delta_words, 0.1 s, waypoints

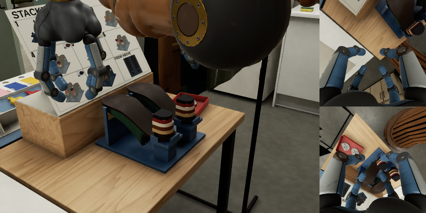R 126 288 911, 0 100 0, -59 0 -81, 69, tips 0 -45 179, 45 0 179, 0 44 179, -45 0 179. L -182 261 636, 0 100 0, 58 0 82, 65, tips 0 42 179, 42 0 179, 0 -42 179, -42 0 179. Camera 529, 0 44 90, 100 1 0

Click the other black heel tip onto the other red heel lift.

R right 37 up 27 away 45 tipaway 0 close 1t500500500i500500500m500500500r500500500 L near 1 close 1t500499500i500500500m500500500r500500500
